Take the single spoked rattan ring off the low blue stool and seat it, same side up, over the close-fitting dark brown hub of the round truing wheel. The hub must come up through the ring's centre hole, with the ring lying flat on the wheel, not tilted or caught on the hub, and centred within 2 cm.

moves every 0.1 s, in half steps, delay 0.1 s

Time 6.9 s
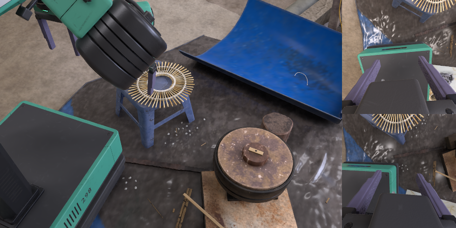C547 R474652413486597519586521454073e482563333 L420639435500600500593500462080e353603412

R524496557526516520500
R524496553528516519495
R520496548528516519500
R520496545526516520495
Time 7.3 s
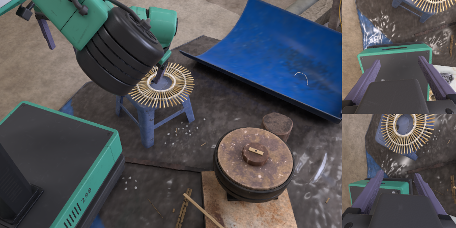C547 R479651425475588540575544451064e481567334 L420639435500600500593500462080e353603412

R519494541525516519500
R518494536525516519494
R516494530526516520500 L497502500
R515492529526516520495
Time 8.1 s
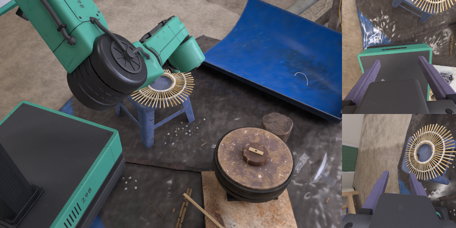C547 R487649439466556576544580460043e474578337 L420639435500600500593500462080e353603412

R509492508526516520500
R507492505525516519496
R506492501526516520500
R505492496526516520500
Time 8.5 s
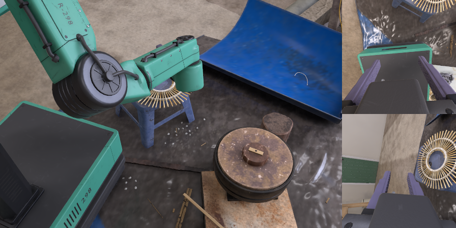C547 R490647441470535589527592473035e466586339 L420639435500600500593500462080e353603412

R503492490526516520500
R505492486526516520497
R503492485523514520507
R500494484521512517500
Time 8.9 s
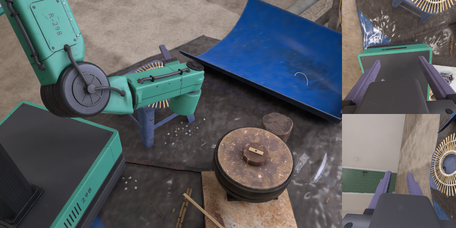C547 R491645439477513596510599489032e458592343 L420639435500600500593500462080e353603412

R499496486517510512500
R499496488512508509500
R498498491
R499500496501502502500
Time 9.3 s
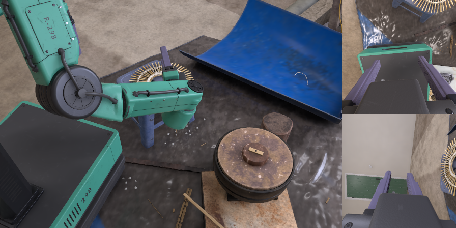C547 R491644436483501599500600500032e454595346 L420639435500600500593500462080e353603412

hold
R497500500
hold
R497504500 L497504500
R499510498e513510507 L497512500e512510506
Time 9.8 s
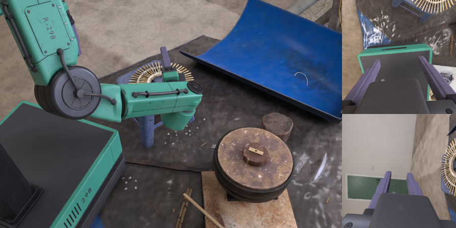C547 R491644436484500599500600500032e453595346 L420639435500600500593500462080e353603412

R499520498e514522505 L499524498e514522505
R499532498e509534505 L499532498e514532505
R497540500e507542509 L499540498e512538503
R497548500e510546513 L498550501e510540503
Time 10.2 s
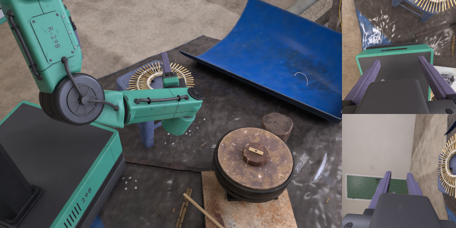C547 R491650436484500599500600500032e454599346 L420644435500600500593500462080e353607412

R498550501e511546514 L498552501e508540504
R500544500e509544511 L497546500e509540505
R499540498e508542507 L499542498e511540504
R499540498e508542507 L499542498e512540503
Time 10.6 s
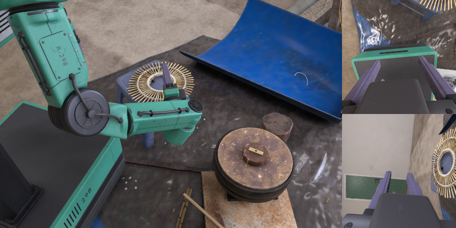C547 R491660436484500599500600500032e454608347 L420655435500600500593500462080e353616412

R497542500e506542508 L500542500e512540503
R497538500e505542506 L497540500e511540504
R499540498e508542507 L497542500e511540504
R500540500e508542507 L499542498e511540504
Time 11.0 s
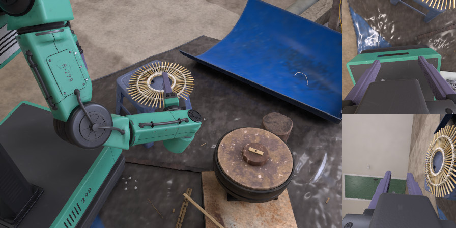C547 R491669436484500599500600500032e454617347 L420663435500600500593500462080e353625412

R498540501e506542508 L500542500e512540503
R497538500e507542505 L500540500e512540503
R499540498e507542505 L497540500e510540503
R499540498e508542507 L497542500e510540503
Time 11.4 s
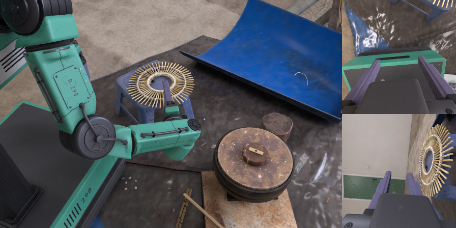C547 R491678436484500599500600500032e454626347 L420672435500600500593500462080e353634412

R499540498e506542508 L497542500e510540503
R499538498e505542506 L499540498e511540504
R498538501e507542505 L499540498e511540504
R498540501500500500500e507542505 L500542500e510540503
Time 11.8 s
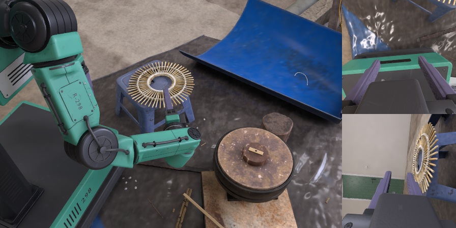C547 R491686436484500599500600500032e454635347 L420681435500600500593500462080e353642412

R499542498e505542506 L500542500e510540503
R499540498e504542505 L497540500e508540504
R500532500e504540499 L497534500e511540504
R500524500e503532495 L500526500e512534503
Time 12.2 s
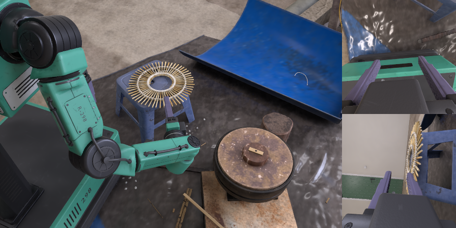C547 R491695436484500599500600500032e454644347 L420690435500600500593500462080e353651412

R497512500e503518500 L500514500e512518503
Re504506505 Le510504503
hold
hold
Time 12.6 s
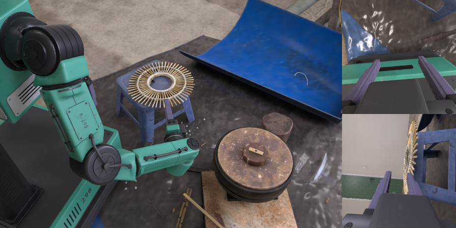C547 R491697436484500599500600500032e454648345 L420692435500600500593500462080e354656412

hold
R500514500
R501526502
R500536510
R499538518
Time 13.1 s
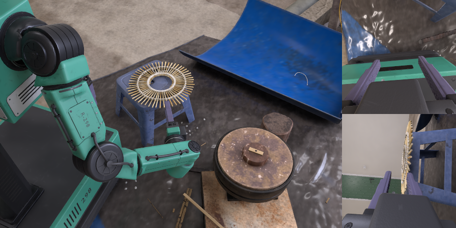C547 R492701437484500599500600500032e455649348 L420692435500600500593500462080e354656412

R497528528
R493514533
R495506532
R494502528
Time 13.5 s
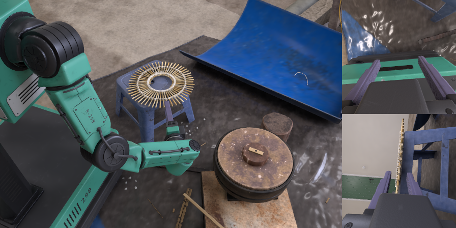C547 R491706443483500599500600500032e457651356 L420692435500600500593500462080e354656412

R494502525
R494502522
R497500512
hold
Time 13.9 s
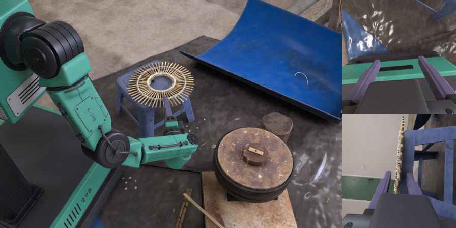C547 R490706448483500599500600500032e457652359 L420692435500600500593500462080e354656412

hold
R499500498500500500468
hold
hold
hold
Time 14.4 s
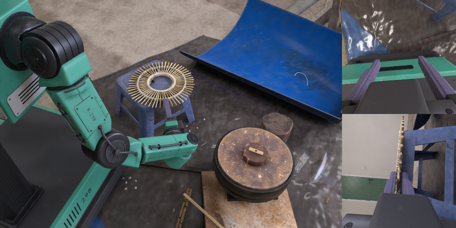C547 R490706448483500599500600500003e457652359 L420692435500600500593500462080e354656412

R499500498
R500492500
R500478500
R499462498
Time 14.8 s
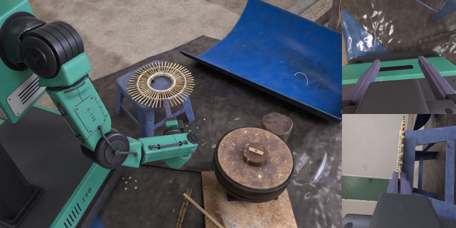C547 R490705448484500599500600500003e457652358 L420692435500600500593500462080e354656412

R497452500
R498444501
R499444498e503486465
R499456498
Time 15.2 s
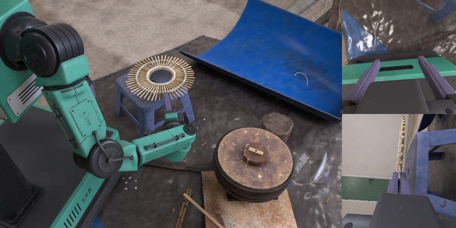C547 R490695448484501599500600499003e454650350 L420692435500600500593500462080e354656412

R497470500
R500484500
hold
hold
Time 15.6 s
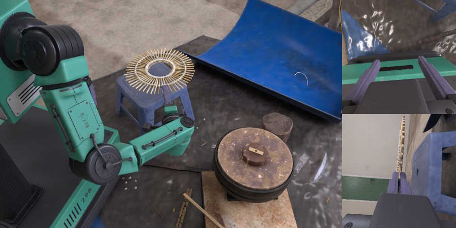C547 R490689448484501599500600499003e454648345 L420692435500600500593500462080e354656412

hold
R506500488502504499500
R516500472502510499500
R531500453500518500500
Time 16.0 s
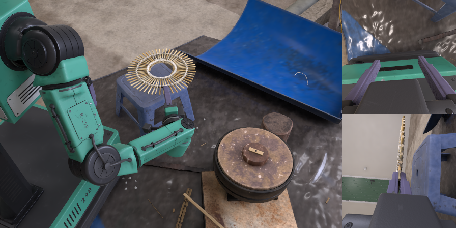C547 R491689446486500599500600500003e454648345 L420692435500600500593500462080e354656412

R545500437500524500500
R554500422503526500500
R559500413503528500500
R561502409500528500500e485490481
